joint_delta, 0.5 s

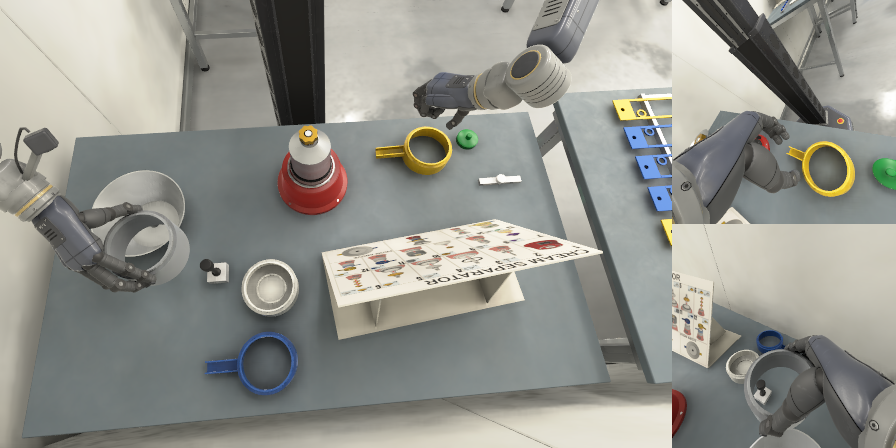R joints 104 68 -108 85 116 -44 -25, 401 -403 223, 3 53 -85, 100 -5 0, 96, tips 15 -18 120, 22 108 123, 4 107 124, -12 104 122, -27 98 105. L joints 57 67 -113 92 100 -83 -114, 303 198 173, -1 0 -100, 86 50 -1, 50, tips 15 -15 125, 23 -79 126, 7 -79 125, -10 -40 66, -22 -39 60. Torso joints 744. Base. Camera 655 -171 791, -30 13 -94, 34 94 2

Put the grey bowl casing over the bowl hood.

R482555487665500445501499t499510502i498481505m500493501r501495501l499503498 L500500500500500500500499t500500500i500500500m500500500r500500500l500500500 B500500500
